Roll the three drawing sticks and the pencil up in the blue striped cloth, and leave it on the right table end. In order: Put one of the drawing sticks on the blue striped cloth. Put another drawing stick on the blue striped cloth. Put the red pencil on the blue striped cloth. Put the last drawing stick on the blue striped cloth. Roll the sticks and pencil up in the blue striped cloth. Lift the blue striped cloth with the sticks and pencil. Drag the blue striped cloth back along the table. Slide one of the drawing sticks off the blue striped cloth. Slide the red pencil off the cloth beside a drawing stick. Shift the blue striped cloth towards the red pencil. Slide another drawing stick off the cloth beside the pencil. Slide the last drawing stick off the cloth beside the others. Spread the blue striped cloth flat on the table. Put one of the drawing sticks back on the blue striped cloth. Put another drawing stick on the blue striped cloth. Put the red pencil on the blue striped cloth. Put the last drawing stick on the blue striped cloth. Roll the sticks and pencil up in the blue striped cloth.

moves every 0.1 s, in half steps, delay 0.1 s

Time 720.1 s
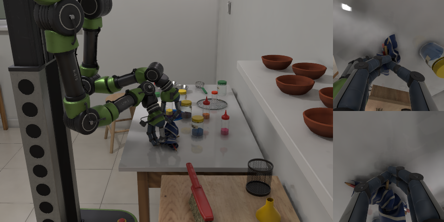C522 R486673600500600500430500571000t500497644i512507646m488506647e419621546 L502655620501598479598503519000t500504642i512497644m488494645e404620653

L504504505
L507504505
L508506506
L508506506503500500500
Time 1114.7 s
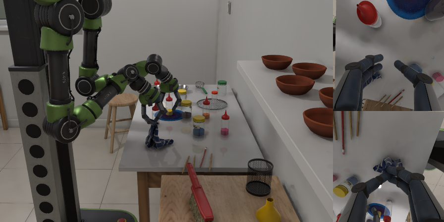C522 R484646592513599500402513486000t500496641i512505644m488504644e405621529 L501648639500600500597500524024t500521646i512480646m488480646e404620651

R493542459501506507500m500489495 L493508482
R493542459501506507500 L493508482500504500500
R493540457499506506500 L493508482
R490540456499506506500 L495508484500504500500
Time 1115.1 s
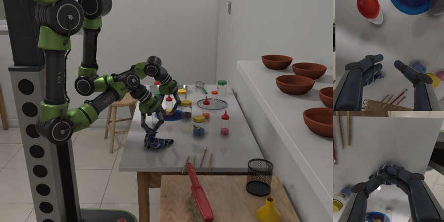C522 R483653585509600501401509489000t500496641i512505644m488504644e400620526 L500650636500600500597500522024t500521646i512480646m488480646e403620652

R493538457499506506500 L493508482
R493536459499506506500 L495508484500504500500
R494534461499506506500 L495508484
R494532464499506506500 L494506487500502500500
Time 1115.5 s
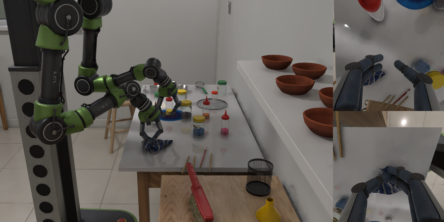C522 R482660578505600500400505493000t500496641i512505644m488504644e395619524 L499652633500600500598500520024t500521646i512480646m488480646e403620653

R495528468499506506500 L493506488500502500500
R496524473500506503500 L493504488
R496522473500506503500 L494506489500502500500
R497520474500504503500 L495504491
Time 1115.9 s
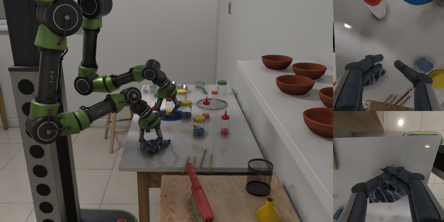C522 R481665572502600500400502496000t500496641i512505644m488504644e391618523 L498653631500600500598500519024t500521646i512480646m488480646e402619654

R497516477500504503500 L495504494499502498500
R498514481 L495502494
R499512486 L496502495500502500500
R498508488501502502500 L499500496
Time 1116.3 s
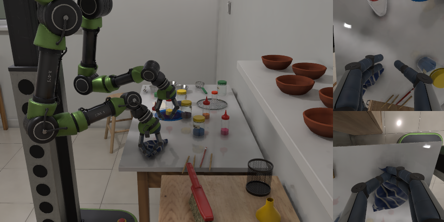C522 R480668568501600500400501498000t500496641i512505644m488504644e389617523 L498654630500600500598500518024t500521646i512480646m488480646e402619655

R498506491
hold
hold
hold
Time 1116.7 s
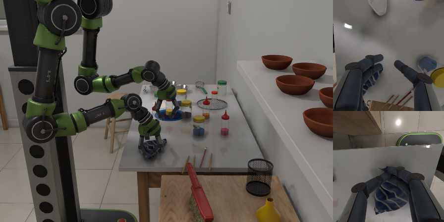C522 R480669567500600500400500499000t500496641i512505644m488504644e388617524 L498654629500600500598500518024t500521646i512480646m488480646e402619655

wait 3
L497500500
hold
L496500498t500502500i500498500m500499500
L495500497
L488504495500502500500t500506500i500494500m500494500
L481508490500504500500
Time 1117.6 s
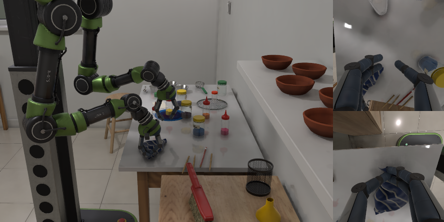C522 R480669567500600500400500499000t500496641i512505644m488504644e388617524 L497654629500600500598500518027t500523646i512479646m488479646e402619655

L473512486t500506500i500494500m500494500
L469512484499504498500t500507500i500493500m500493500
L463514484499504498500i500494500
L462516482500506500500t500509500i500491500m500491500
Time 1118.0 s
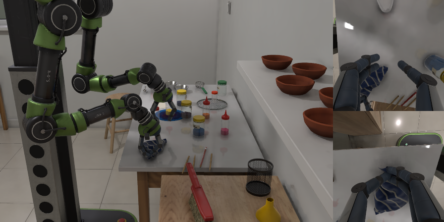C522 R480669567500600500400500499000t500496641i512505644m488504644e388617524 L493656627500600500599500515042t500531646i512471647m488471647e399618657

L464516481500506500500t500505500i500494500m500495500
L466514481t500509500i500490500m500491500
L470512486498504501500t500505500i500495500m500495500
L477508488t500507500i500493500m500493500
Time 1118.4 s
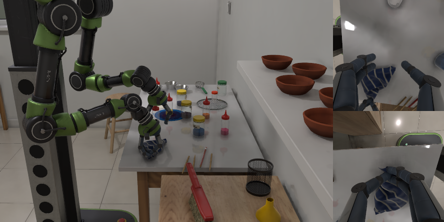C522 R480669567500600500400500499000t500496641i512505644m488504644e388617524 L487659623501600500599499512059t500539646i512462647m488463647e395617662

L485506491m500495500
L492502496500502500500
L496502498
hold
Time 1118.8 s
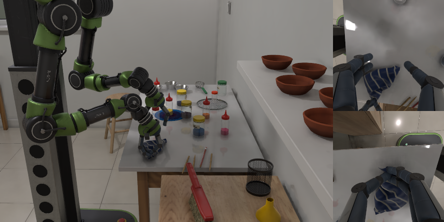C522 R480669567500600500400500499000t500496641i512505644m488504644e388617524 L484660622500600500599500511069t500544646i512458647m488458647e394616664

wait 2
R500502503
R499506506
R500508510
R500510510497500500500
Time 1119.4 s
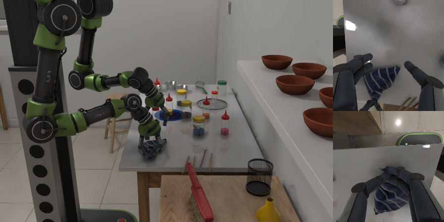C522 R480670567500600500400500499000t500496641i512505644m488504644e388617524 L484660622500600500599500511069t500544646i512457647m488457647e394616664

R500508510
R499508508
hold
hold
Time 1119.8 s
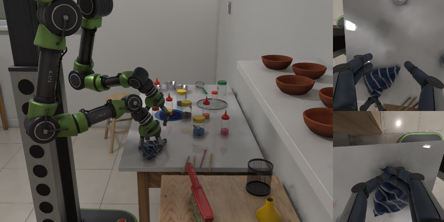C522 R480671569500600499400500499000t500496641i512505644m488504644e390618524 L484660622500600500599500511069t500544646i512457647m488457647e394616664

R498500501
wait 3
Rt500513493
Rt500506497i500495498m500495498
Rt500493502i500507501m500508501
Rt500483504i500515503m500516503
Rt500481504i500516502m500517502
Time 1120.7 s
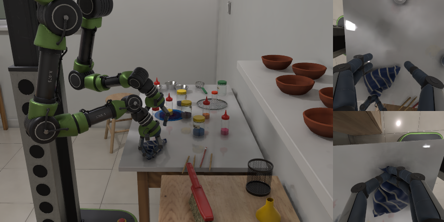C522 R480672569500600499400500499000t500493642i512508644m488507644e390618524 L484660622500600500599500511069t500544646i512457647m488457647e394616664

Rt500487503i500511502m500512502
Rt500495501
Ri500501500m500501500
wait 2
R500494500m500501500
R500490500t500499500i500501500
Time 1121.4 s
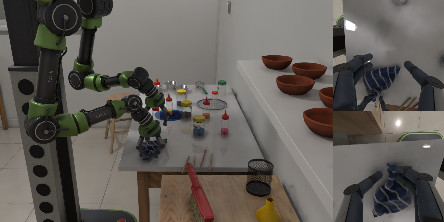C522 R480672569500600499400500499026t500478646i512521646m488521646e390618524 L484660622500600500599500511069t500544646i512457647m488457647e394616664

R500484497
R500478497t500498500i500503500m500503500
R502474493503500500500t500498500
R502474490t500496500i500504500m500504500
